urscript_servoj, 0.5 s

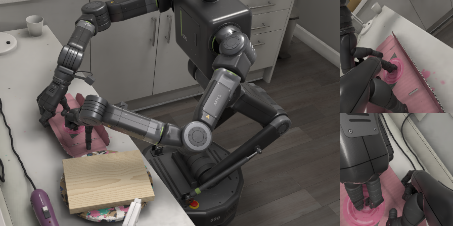R joints 86 8 -81 69 56 -64 36, 617 62 777, -6 -4 -100, 87 48 -7, 31, tips 16 17 107, 16 80 109, 6 44 74, -10 40 66, -22 39 59. L joints 61 34 -42 83 85 -81 -56, 554 149 773, 7 -5 -100, -6 100 -5, 96, tips 14 15 120, 24 -102 125, 5 -105 125, -10 -40 67, -21 -39 60. Torso joints 180. Base. Camera 846 1211 1775, -39 -67 -63, -90 42 10
servoj([1.5012, 0.1360, -1.4194, 1.2097, 0.9807, -1.1128, 0.6205]) # right
rq_move(174) # right
set_thumb([0.016, 0.017, 0.107]) # right
set_index([0.016, 0.080, 0.109]) # right
set_middle([0.006, 0.044, 0.074]) # right
set_ring([-0.010, 0.040, 0.066]) # right
set_little([-0.022, 0.039, 0.059]) # right
servoj([1.0696, 0.5903, -0.7309, 1.4409, 1.4894, -1.4091, -0.9730]) # left
rq_move(0) # left
set_thumb([0.014, 0.015, 0.120]) # left
set_index([0.024, -0.102, 0.125]) # left
set_middle([0.005, -0.105, 0.125]) # left
set_ring([-0.010, -0.040, 0.067]) # left
set_little([-0.021, -0.039, 0.060]) # left
set_torso([0.180])
set_base([0.000, 0.000, 0.0000])

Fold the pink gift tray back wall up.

servoj([1.4928, 0.1961, -1.4214, 1.3800, 0.9440, -1.1743, 0.7189]) # right
rq_move(183) # right
set_index([0.016, 0.074, 0.106]) # right
set_ring([-0.010, 0.041, 0.066]) # right
set_little([-0.021, 0.039, 0.060]) # right
servoj([1.0680, 0.5861, -0.7523, 1.4293, 1.4646, -1.4165, -0.9686]) # left
rq_move(20) # left
set_thumb([0.014, 0.013, 0.122]) # left
set_index([0.024, -0.104, 0.125]) # left
set_middle([0.007, -0.095, 0.127]) # left
